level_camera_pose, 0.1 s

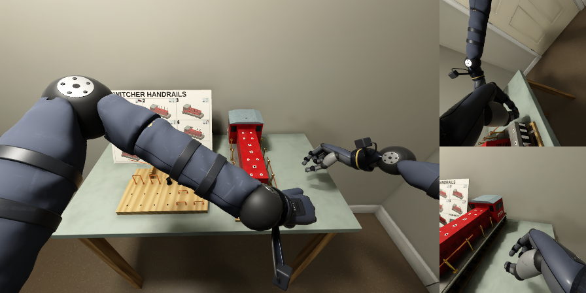R 300 463 437, -64 77 3, -2 -6 100, 4, tips 15 32 125, 16 60 125, 6 43 74, -10 40 66, -21 39 59. L 170 446 236, 1 92 39, -99 6 -11, 0, tips 15 -43 125, 17 -53 125, 7 -44 67, -10 -41 60, -22 -40 54. Base. Camera 1376, 0 65 76, 100 0 0
R575616359436577503498494600004t500500500i500500500m500500500r500500500l500500500 L543611309501592539401506489000t500500500i500500500m500500500r500500500l500500500 B500500500

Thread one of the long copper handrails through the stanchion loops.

Rt500500499m500500499 L542611313501592539401506489000t501495498i501506498
